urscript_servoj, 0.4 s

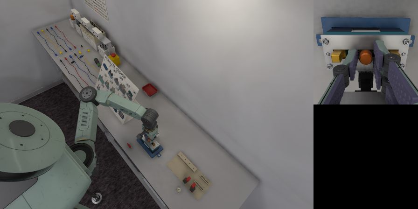R joints -52 101 78 128 74 93 110, 582 -83 88, 0 0 -100, 12 99 0, 22. Torso joints 612. Base. Camera 235 -414 1094, 46 38 -81, 67 -74 3
servoj([-0.9150, 1.7607, 1.3565, 2.2299, 1.2884, 1.6237, 1.9166])
rq_move(207)
set_torso([0.612])
set_base([0.000, 0.000, 0.0000])

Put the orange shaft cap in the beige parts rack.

rq_move(254)
